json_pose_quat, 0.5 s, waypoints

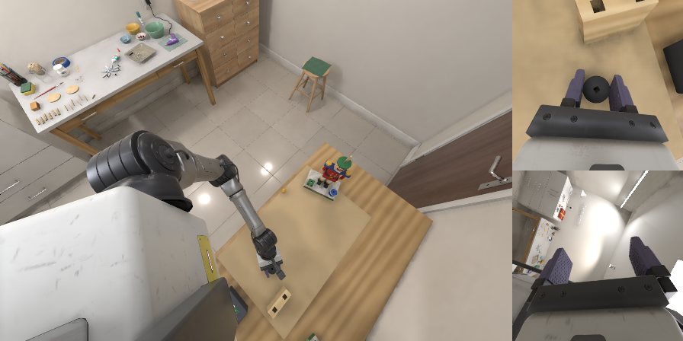R -157 -241 1080, -85 49 -20, -41 -35 84, 94. L 208 -73 53, -5 -70 -71, -100 7 0, 41. Base. Head 69 67. Camera 181 54 905, 14 36 -92, 93 -36 0
{"right": {"position": [-0.157, -0.241, 1.080], "rotation": [0.159, 0.551, -0.545, -0.611], "gripper": 0.094}, "left": {"position": [0.208, -0.073, 0.053], "rotation": [0.278, 0.630, -0.677, 0.259], "gripper": 0.041}, "base": [0.000, 0.000, 0.000], "head": [1.198, 1.169]}

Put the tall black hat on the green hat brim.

{"left": {"position": [0.210, -0.072, 0.073], "gripper": 0.037}}
